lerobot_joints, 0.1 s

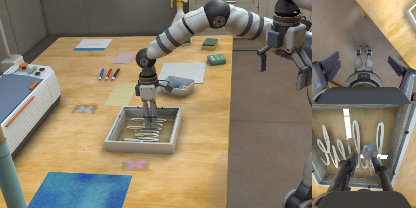R joints 147 16 -29 73 25 -55 1, 471 -442 33, 3 7 -100, -71 -70 -7, 46. L joints 155 10 89 81 131 102 -105, 343 -1 308, 0 0 -100, 0 -100 0, 120. Torso joints 378. Camera 1111 598 773, -47 -74 -48, -82 57 -8
{"right_j1.pos": 146.9, "right_j2.pos": 15.8, "right_j3.pos": -29.4, "right_j4.pos": 72.6, "right_j5.pos": 24.6, "right_j6.pos": -55.3, "right_j7.pos": 0.9, "right_grip.pos": 38, "left_j1.pos": 155.2, "left_j2.pos": 10.3, "left_j3.pos": 89.3, "left_j4.pos": 81.2, "left_j5.pos": 131.2, "left_j6.pos": 102.1, "left_j7.pos": -104.7, "left_grip.pos": 100, "t1.pos": 378.1}

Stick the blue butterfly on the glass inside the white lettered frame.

{"right_j1.pos": 148.6, "right_j2.pos": 15.7, "right_j3.pos": -29.8, "right_j4.pos": 75.2, "right_j5.pos": 24.4, "right_j6.pos": -54.6, "right_j7.pos": 0.2, "right_grip.pos": 38, "left_j1.pos": 155.2, "left_j2.pos": 10.3, "left_j3.pos": 89.2, "left_j4.pos": 81.3, "left_j5.pos": 131.2, "left_j6.pos": 102.1, "left_j7.pos": -104.7, "left_grip.pos": 100, "t1.pos": 378.1}
